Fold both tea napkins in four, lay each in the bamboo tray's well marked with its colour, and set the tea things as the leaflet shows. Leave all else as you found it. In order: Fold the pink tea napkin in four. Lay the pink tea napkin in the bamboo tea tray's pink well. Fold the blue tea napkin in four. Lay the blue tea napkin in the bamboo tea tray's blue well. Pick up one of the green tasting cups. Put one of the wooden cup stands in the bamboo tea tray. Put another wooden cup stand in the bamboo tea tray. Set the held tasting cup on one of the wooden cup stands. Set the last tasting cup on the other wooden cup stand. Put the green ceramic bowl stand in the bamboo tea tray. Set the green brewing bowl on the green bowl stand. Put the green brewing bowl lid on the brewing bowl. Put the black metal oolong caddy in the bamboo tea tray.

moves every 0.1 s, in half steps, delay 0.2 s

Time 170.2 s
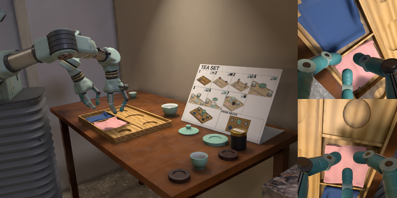C514 R457586547503600501403503478023t500480646i517509646m483510647e423507488 L425586576531593520577463551022t500519647i516490647m484490646e397506628

L480496535500488500500 B505503476
L482498535500490500500 B505503477
L482498535500490500500 B504502478
L482498535500490500500 B504502479
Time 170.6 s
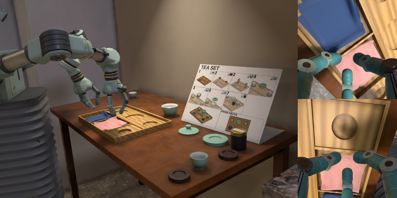C514 R457586538503600501401503484023t500480646i517509646m483510647e419507482 L425586575531593521577462551022t500519647i516490647m484490646e402505628

L482498531500490500500 B504502480
L482496529500490500500 B504502481
L486498529500490500500 B503502482
L486498527500492500500 B503502483
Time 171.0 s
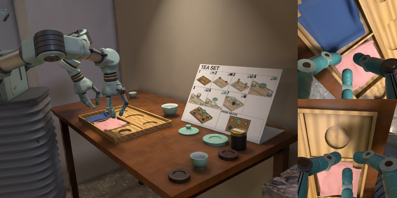C514 R458586531503600501401503490023t500480646i517509646m483510647e416507477 L425586576531593520578463551022t500519647i516490647m484490646e407505629

L486498525500492500500 B503501484
L487498523500492500500 B503501486
L489498519 B502501488
L489498517500494500500 B502501489
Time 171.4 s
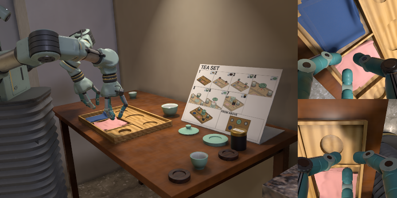C514 R457586525503600500400503495023t500480646i517509646m483510647e413507473 L425586576531593520577463551022t500519647i516490647m484490646e411505628

L491498515 B502501491
L491498513500496500500 B501501492
R498498502 L493498512 B501501494
L493498510500498500500 B501501495
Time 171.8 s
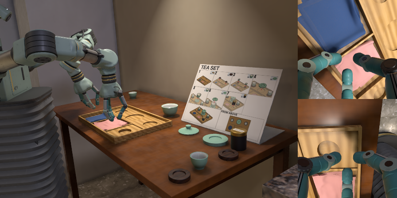C514 R457586522503600500400503498023t500480646i517509646m483510647e412507470 L425586576531593521577463551022t500519647i516490647m484490646e414505628

hold
L498498504
hold
hold
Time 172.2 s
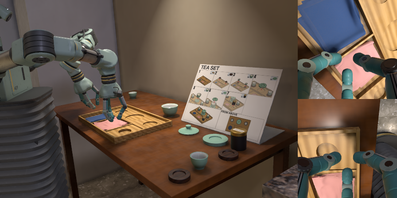C514 R457587520503600500400503499023t500480646i517509646m483510647e411507469 L425586576531593520577463551022t500519647i516490647m484490646e415505628

hold
L503494520t500508500i507496500m493496501
L507490545498500502500t500517500i515492500m485492501
L514482575t500524500i521488500m479488500
L516478597498500504500t500523500i521488500m479488500
L519476609498500504500
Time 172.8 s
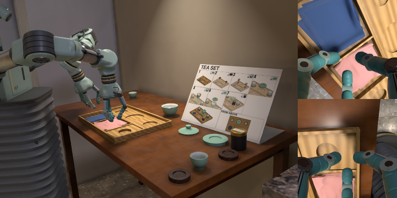C514 R457587520503600500400503499023t500480646i517509646m483510647e411507469 L425585579531593520577463551035t500526647i521487647m478487647e414504631

L521478613498500504500
L523480614498500504500
L525482614498500504500
L525484612498500504500
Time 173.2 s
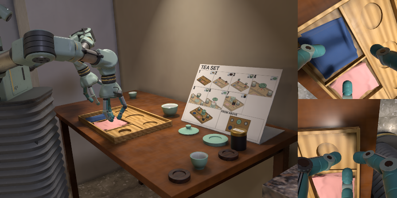C514 R457586521503600500400503499023t500480646i517509646m483510647e411507469 L428582596529594519578466552080t500548647i541476647m458476647e408503650

L525486612498498504500
L527488612498498504500e435506582
L527490612498500504500e435508574
L529492612498500504500e438510566
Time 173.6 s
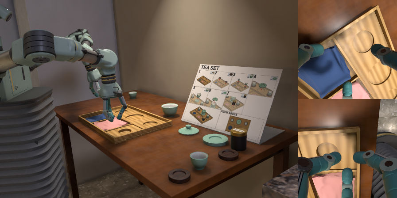C514 R457586521503600500400503499023t500480646i517509646m483510647e411507469 L433580615526595517579468552082t500549647i542476647m458476647e397503669

L527494612498500504500
L527498612498500504500
L529500612498500504500
L529500612498500504500
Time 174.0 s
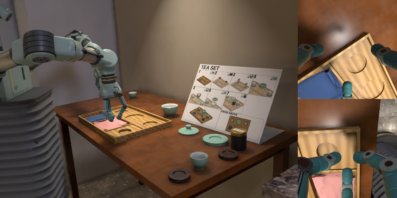C514 R457586521503600500400503499023t500480646i517509646m483510647e411507469 L438579634524596515580472553082t500549647i542476647m458476647e385505681

L531500612498500504500
L533502610498500504500
L533504610498500504500
L536506608498500504500
